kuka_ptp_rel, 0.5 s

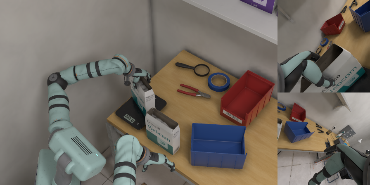R joints 157 44 -90 101 -109 100 -123, 465 41 331, 0 0 -100, 100 0 0, 81, tips 13 -10 103, 18 89 104, 3 89 105. L joints -43 87 72 103 106 -81 51, 432 585 178, -1 0 -100, -91 -41 1, 50, tips 12 -6 105, 18 -69 105, 4 -69 106. Torso joints 106. Camera 445 -734 1674, -2 65 -76, 100 -6 -7

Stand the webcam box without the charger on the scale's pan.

L: PTP_REL {A1 0.01, A2 0.01, A3 -0.05, A4 -0.03, A5 -0.02, A6 0.05, A7 -0.03}
L: GRIP(64.0)
L: SET_thumb({thumb_x -0.4, thumb_y 12.8, thumb_z 0.0})
L: SET_index({index_x -0.1, index_y -11.8, index_z 0.2})
L: SET_middle({middle_x 0.0, middle_y -11.0, middle_z 0.2})
